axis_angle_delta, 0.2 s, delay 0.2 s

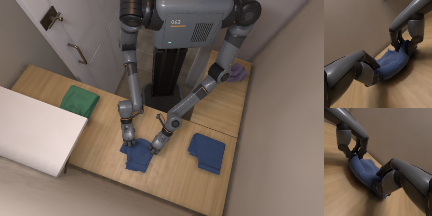R 471 -285 845, 32 7 -94, 95 -6 32, 4, tips 18 39 122, 25 60 125, 6 59 124, -13 55 121. L 519 -172 848, 22 -23 -95, -74 59 -32, 2, tips 17 -43 121, 25 -62 125, 6 -61 124, -13 -56 121. Base. Camera 634 -217 1887, -32 11 -94, 11 99 8

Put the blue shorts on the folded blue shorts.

right position: 1.4 -0.2 4.9; rotation: -0.58 -0.77 -0.26 2.0; gripper: 0.0; thumb: 0.2 1.9 -0.8; index: -0.1 -1.5 -0.5; middle: 0.0 -0.6 -0.3; ring: 0.0 0.0 0.0
left position: 1.3 0.0 4.7; rotation: 0.31 -0.86 0.39 1.7; gripper: 0.0; thumb: 0.3 -1.7 -0.7; index: -0.1 1.6 -0.6; middle: 0.0 0.5 -0.2; ring: 0.0 0.0 0.0
base: 0.0 0.0 0.0
